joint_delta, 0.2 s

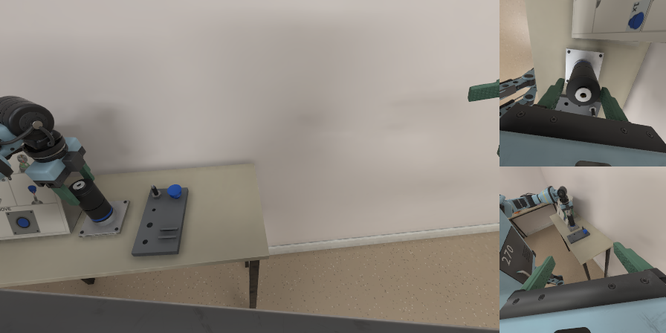R joints 62 87 -34 116 -35 62 -52, 365 -285 434, 24 88 -41, 97 -24 4, 110. L joints 60 67 -51 96 -104 95 117, 431 452 144, 0 0 -100, 100 6 0, 67. Torso joints 514. Base. Head 4 46. Camera 96 6 600, 69 5 -72, 7 -100 0

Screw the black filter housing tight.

L487496519499495507770500 B500500500
